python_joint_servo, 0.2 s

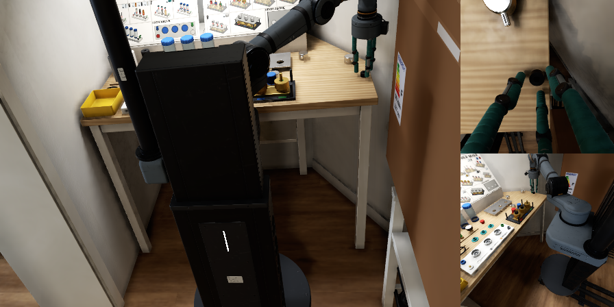R joints 30 18 70 32 -28 94 65, 547 -458 848, 0 0 -100, 63 -78 0, 44. Torso joints 712. Base. Camera -930 -234 1632, 78 18 -60, 11 -98 -15
arm.servo_j([0.521, 0.306, 1.218, 0.553, -0.489, 1.639, 1.142])
arm.gripper.move(0.044)
torso.move(0.712)
base.move(0.000, 0.000, 0.000)

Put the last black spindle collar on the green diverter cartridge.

arm.servo_j([0.512, 0.318, 1.232, 0.555, -0.479, 1.613, 1.150])
